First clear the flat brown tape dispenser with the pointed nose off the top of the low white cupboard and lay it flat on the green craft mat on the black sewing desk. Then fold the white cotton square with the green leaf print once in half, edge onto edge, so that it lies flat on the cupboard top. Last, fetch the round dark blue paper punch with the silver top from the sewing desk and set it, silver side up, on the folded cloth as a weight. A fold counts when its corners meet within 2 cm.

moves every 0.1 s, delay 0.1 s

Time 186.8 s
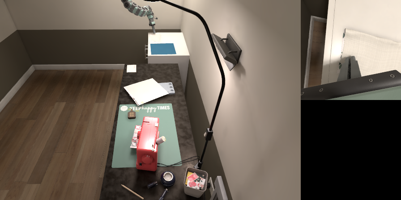C541 R514788940526593473530465411003e480705910

R487502515
R486500516
R485500517
R486500516
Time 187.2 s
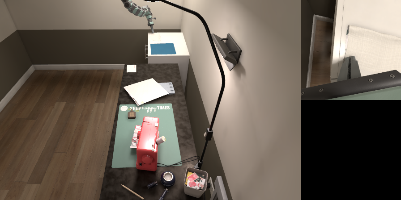C541 R508789947527593473531466411003e477707915

R487498514
R492487510e502491507
R497475504501500501511e512479500
R505464495502500502500e517472487
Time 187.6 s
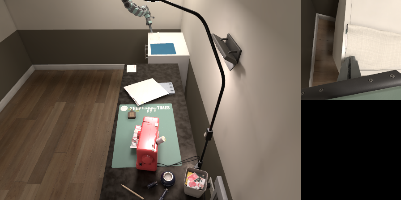C541 R503788952527593473531465411003e475707919

R509459485503499504533e519471475
R514462475504498506500e520469462
R519468468505498507540e519471455
R521471464506498508540e516474452
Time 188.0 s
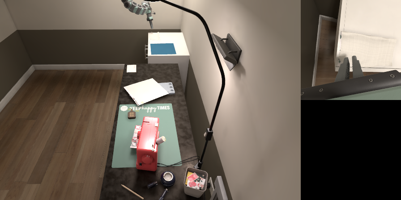C541 R506771947523595479534472410015e483694910

R520471463506498508540e512476452
R520470464506498508540e509479455
R520470465506499508539e506488459
R520470465506498508540e507490463
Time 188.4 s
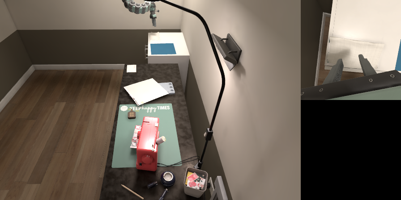C541 R514759933513598488539484409051e488684890

R520471466507498508540
R519474470506498506540
R513480476504498505532
R508487486502499503500
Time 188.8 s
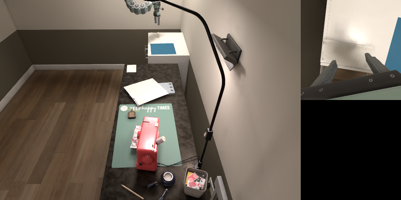C541 R523747920504600498542497409087e491679876

R503495493501500502500
hold
hold
hold
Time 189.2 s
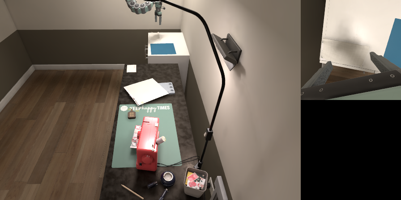C541 R524743916500600500543500410110e493677872

R500511498500502500460
R499523495500505500500
R496534493500508500500e486524500
R495541491500509500500e483527499
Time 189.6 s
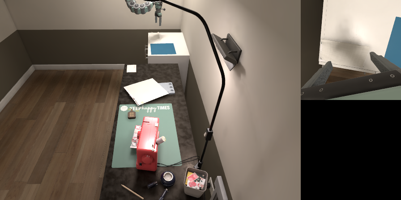C541 R525748915500600500540500408107e491680872

R495546491500510500500e483524498
R496548489499511499500e483526500
R496546490500510499500e483529501
R496543491500509499500e483528501
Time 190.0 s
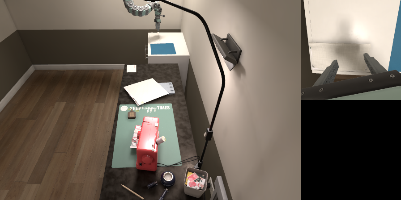C541 R523767911499600500527500404071e485691873

R496537492500508499500
R499529496500506498500
R499523497
R499521498
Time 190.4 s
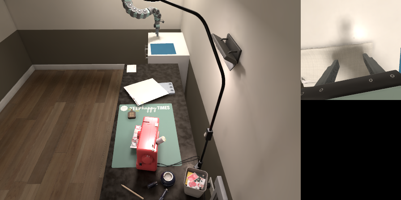C541 R521783908499600500516500401070e480701874

R500518500
R500515499
R502509495
R503503491
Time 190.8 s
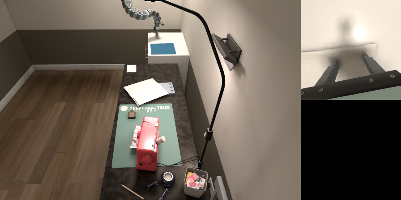C541 R521790908500600500515500401070e479705875

R505499489
R505500487
R505500488
R504500488
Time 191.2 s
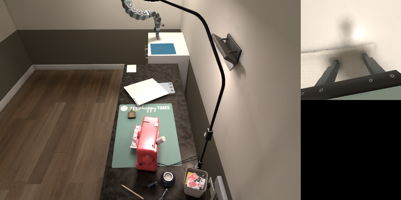C541 R523791903500600500515500401070e479704873

R504500488
R504498489
R502490493
R500481499500500500460
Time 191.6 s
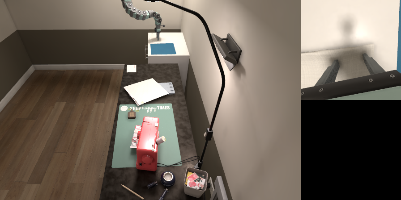C541 R525791899500600500515500401070e479704871

R496474511500498500460e502486498
R491472523500495500460e504486504
R485481537500490501500e504493514
R482494548500484501460e505502524
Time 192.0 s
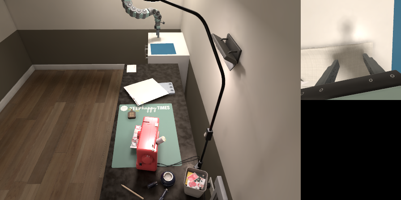C541 R523781902501600500518499402066e479698870

R481501555500481501460
R480502555500481501460
R481501552500482501468
R482501548500483501500
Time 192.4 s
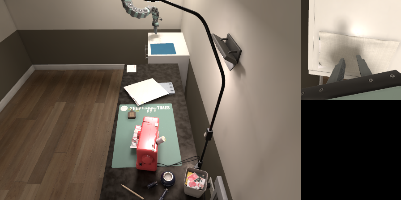C541 R515780924501600499542499409030e481700881

R487501539500486501500
R490501529501490500500
R495501514501495500500
R498501504500498500500
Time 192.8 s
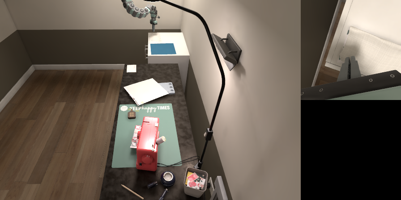C541 R509780940500600500560500420003e482703893

hold
hold
hold
R500510501
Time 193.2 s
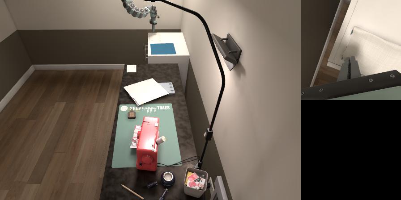C541 R509780941500600499561499421003e482703894

R500521502e499506503
R498524505
R497520505
R494512508
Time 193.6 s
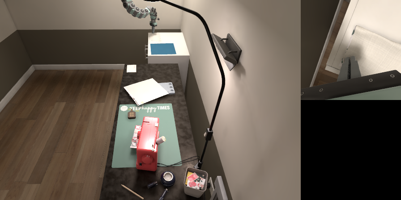C541 R509788943500600499561500421003e482705896

R491504512
R490500513
R490501511
R494503507
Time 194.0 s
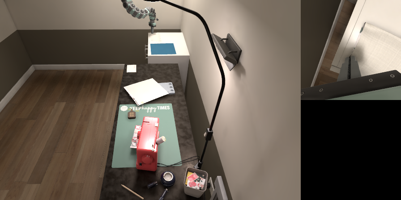C541 R505790947500600499561500421003e480708899

R498504503
hold
R500500500
R500493500
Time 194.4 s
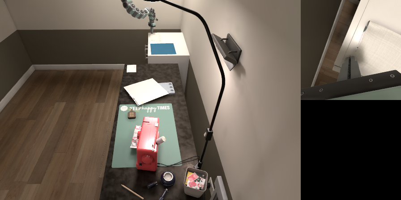C541 R504791948500600499561499421003e479709901

R500485499
R502480496
R504480491e506488490
R507480484e511481483
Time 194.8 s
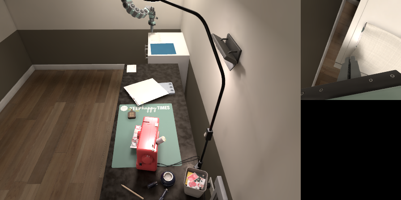C541 R504785947501600500561500421003e479707899

R509481479e512479480
R509485479
R507489484
R503494491
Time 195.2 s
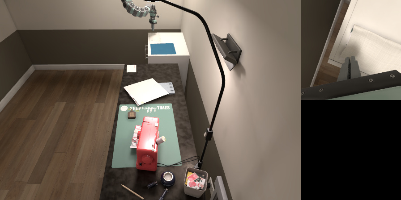C541 R508778940501600500561499421003e483699892

R501498497
hold
hold
hold
R502502504500493500540
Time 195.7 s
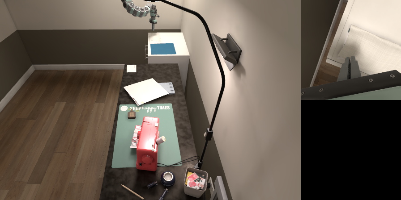C541 R508777939500600500561500421003e483698890

R504504507500484500540
R506506511500476500540
R507507512500471500540
R508507514500468500540
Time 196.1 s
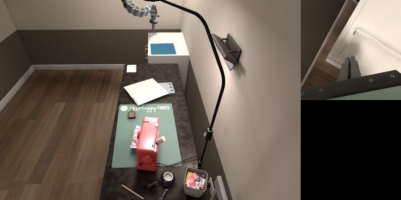C541 R510778941500600500576500435003e485698893

R508507515500468500540
R508507515501469499500e503505515
R507506514501471499500
R506506510500477499500
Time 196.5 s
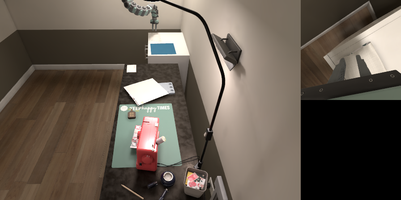C541 R513782947499600500597501475036e488699900

R505504508500483499500
R502502504500491500500
R500500501500497500500
hold
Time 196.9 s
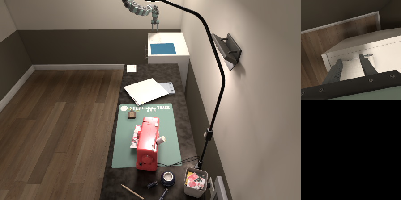C541 R515783951499600500600501501049e489699903

hold
hold
R500506499500497501500
R499511498500493501500
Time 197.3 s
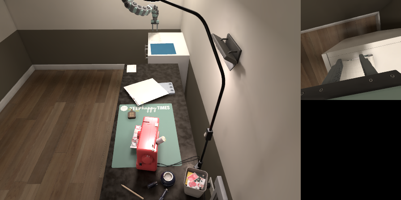C541 R515783951500600500600500501049e489699903

R499513498500492501500
R499513498500494501500
R500513501500497501500
R499512502
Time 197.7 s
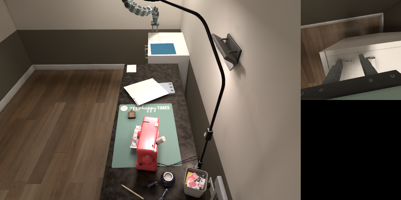C541 R514789950498600500599502510049e488702904

R500508501
hold
hold
hold
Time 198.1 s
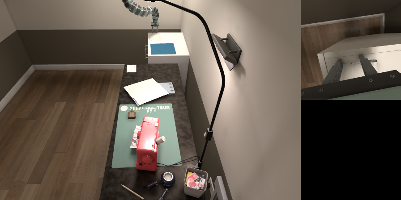C541 R514791950498600500599502511049e488703905

R500502498500500501504
hold
hold
hold
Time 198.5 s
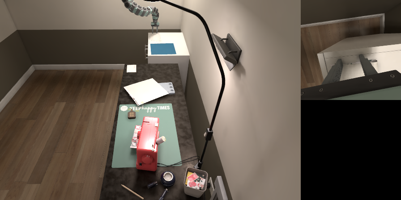C541 R514791950498600500599502511052e488703905

R500503499500500500504
hold
R499502498500500501504
hold
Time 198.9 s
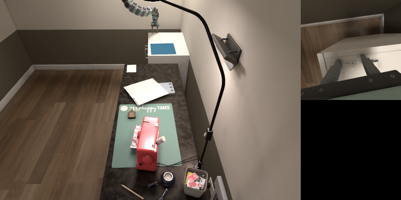C541 R515791950498600500599502512060e488703905

R500503498500500501504
hold
hold
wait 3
R499491498
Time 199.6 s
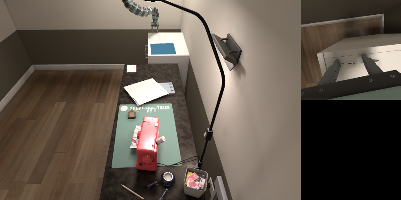C541 R515791950498600500599502512064e488703905

R499480497500501501503
R502471493
R502469486500502501510e507480483
R504469473499503501500
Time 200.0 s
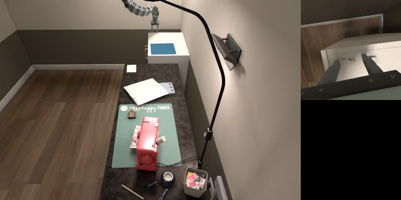C541 R514784949498600500599502511064e489700902

R505469465500504500518
R505470460500505500500
R504470460500504501509e496487465
R505470460500504501500e495492468
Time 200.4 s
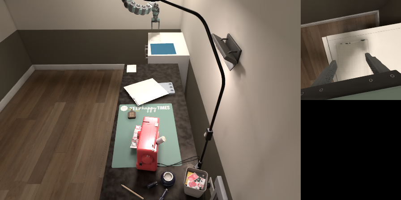C541 R516771936499600500600501506083e489691889

R506470459500505500508e493494469
R505470457499505500500e493490469
R506469457499505501507
R506469457499505501500
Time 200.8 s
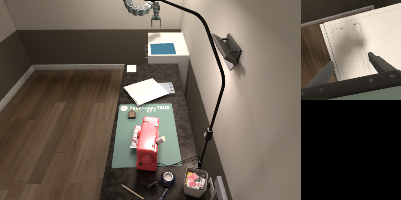C541 R518758920500600501600500500099e486687875

R505471460500505501503
R503476466500503501500
R503481474499502500500
R501489485499502500500
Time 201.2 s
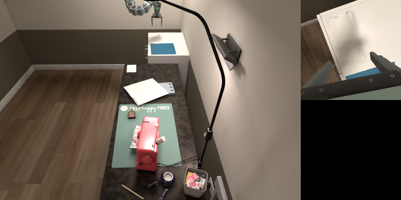C541 R521746904500600501600500494110e485680863

R499497494
hold
hold
hold
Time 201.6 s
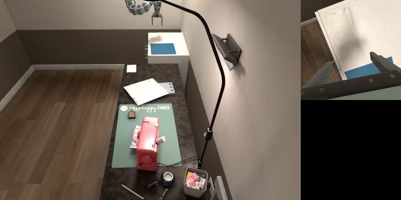C541 R521743900500600500600500492110e484677860

R500499500
R500494500e501491499
R500487500e501483499
R501479500e501479500
R500474499e502476500
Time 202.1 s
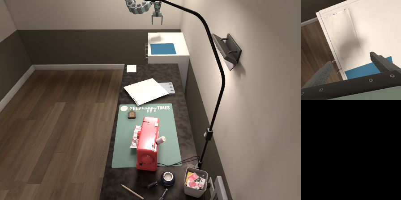C541 R521741900500600500600500492110e485674860

R500474499e501476500
R500477500e500477500
R500479500e500478500
R500478500e501478500
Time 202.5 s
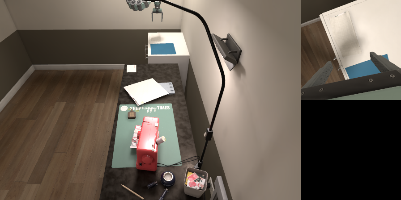C541 R521730900500600500600500492110e485664860

R500479500e501479500
R500481500e500481501
R500485500e498482501
R500492500e499489501
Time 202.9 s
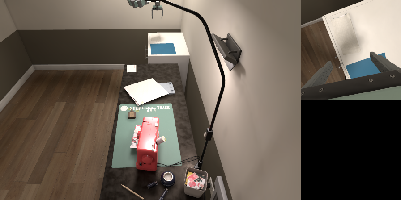C541 R521721900500600500600500492110e485655860

hold
hold
hold
hold
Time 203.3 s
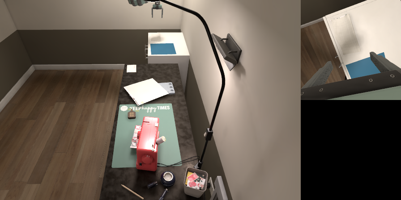C541 R521719900500600500600500492110e485652860

hold
B500498500
B500494500
B500489500
B500484500
